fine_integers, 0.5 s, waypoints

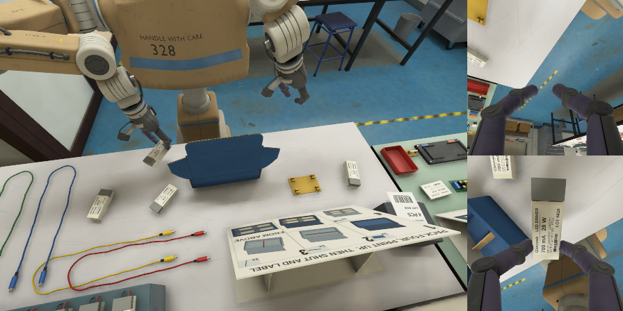R 296 -117 106, 4 18 -98, -64 -75 -16, 28, tips 0 -21 145, 0 23 146. L 291 294 250, -25 36 -90, -84 -54 1, 18, tips 0 18 146, 0 -17 146. Base. Camera 738 47 659, -55 9 -83, 15 99 1
29639,-11666,10639,-27803,10198,331,2781,0,-2139,14498,0,2302,14605,29089,29373,25048,-25258,13742,5883,1821,0,1774,14632,0,-1707,14648,0,0,0

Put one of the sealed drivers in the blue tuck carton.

33186,-1396,14304,-22194,15716,749,1312,0,986,12896,0,-2310,11871,29028,29259,25048,-25308,13739,5843,1816,0,1791,14541,0,-1706,14639,32,-26,-1
